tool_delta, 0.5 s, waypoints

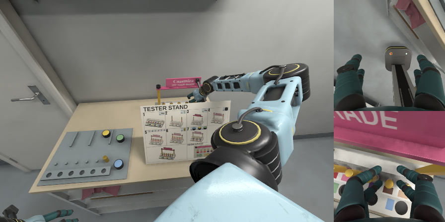R 173 548 657, -21 85 49, 94 3 35, 30, tips 19 -24 131, 19 23 131, -19 24 131, -19 -24 131. L -351 547 13, 0 100 0, 64 0 77, 112, tips 19 66 131, 19 -66 131, -19 -66 131, -19 66 131. Base. Head -50 45. Camera 666, 0 70 71, 100 0 0

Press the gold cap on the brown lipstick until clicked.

R508499486500500500502t500499500i500501500m500500500r500500500 L500500500500500500500 B500500500
